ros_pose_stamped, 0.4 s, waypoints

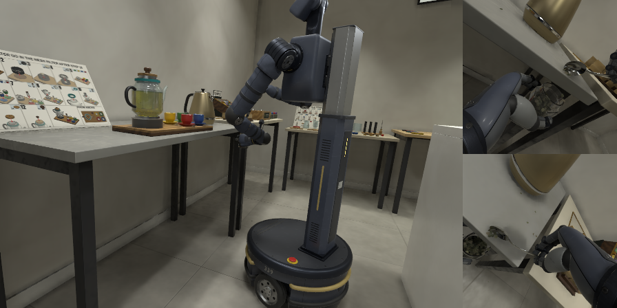R 558 -163 857, 10 -22 -97, 87 49 -3, 0, tips 14 42 124, 23 53 125, 5 54 125, -10 43 56, -22 42 51. L 492 -85 720, 67 -70 -26, -72 -69 0, 56, tips 15 -11 125, 24 -82 125, 7 -83 126, -10 -43 56, -22 -41 51. Base. Camera -559 1161 931, 67 -72 -19, -72 -69 7
right_pose: {position: {x: 0.5581, y: -0.1633, z: 0.8573}, orientation: {x: 0.501, y: 0.857, z: -0.072, w: 0.098}}
right_gripper: {position: 0.0000}
right_thumb: {thumb_x: 0.0136, thumb_y: 0.0418, thumb_z: 0.1243}
right_index: {index_x: 0.0231, index_y: 0.0528, index_z: 0.1246}
right_middle: {middle_x: 0.0054, middle_y: 0.0538, middle_z: 0.1251}
right_ring: {ring_x: -0.0100, ring_y: 0.0431, ring_z: 0.0562}
right_little: {little_x: -0.0218, little_y: 0.0417, little_z: 0.0507}
left_pose: {position: {x: 0.4916, y: -0.0846, z: 0.7203}, orientation: {x: 0.730, y: -0.310, z: 0.560, w: 0.241}}
left_gripper: {position: 0.0561}
left_thumb: {thumb_x: 0.0149, thumb_y: -0.0113, thumb_z: 0.1245}
left_index: {index_x: 0.0237, index_y: -0.0822, index_z: 0.1255}
left_middle: {middle_x: 0.0066, middle_y: -0.0827, middle_z: 0.1259}
left_ring: {ring_x: -0.0103, ring_y: -0.0430, ring_z: 0.0562}
left_little: {little_x: -0.0221, little_y: -0.0415, little_z: 0.0508}
base: {forward: 0.0000, left: 0.0000, turn_left: 0.000}

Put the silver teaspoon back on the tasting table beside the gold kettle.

right_pose: {position: {x: 0.5506, y: -0.1650, z: 0.8567}, orientation: {x: 0.501, y: 0.857, z: -0.072, w: 0.098}}
right_thumb: {thumb_x: 0.0160, thumb_y: 0.0566, thumb_z: 0.1185}
right_index: {index_x: 0.0214, index_y: 0.0446, index_z: 0.1211}
right_middle: {middle_x: 0.0052, middle_y: 0.0475, middle_z: 0.1220}
right_ring: {ring_x: -0.0101, ring_y: 0.0433, ring_z: 0.0561}
right_little: {little_x: -0.0214, little_y: 0.0417, little_z: 0.0506}
left_pose: {position: {x: 0.4905, y: -0.0824, z: 0.7207}, orientation: {x: 0.731, y: -0.312, z: 0.558, w: 0.238}}
left_gripper: {position: 0.0411}
left_thumb: {thumb_x: 0.0179, thumb_y: -0.0356, thumb_z: 0.1213}
left_index: {index_x: 0.0224, index_y: -0.0702, index_z: 0.1243}
left_middle: {middle_x: 0.0063, middle_y: -0.0688, middle_z: 0.1233}
left_ring: {ring_x: -0.0106, ring_y: -0.0424, ring_z: 0.0560}
left_little: {little_x: -0.0218, little_y: -0.0415, little_z: 0.0507}
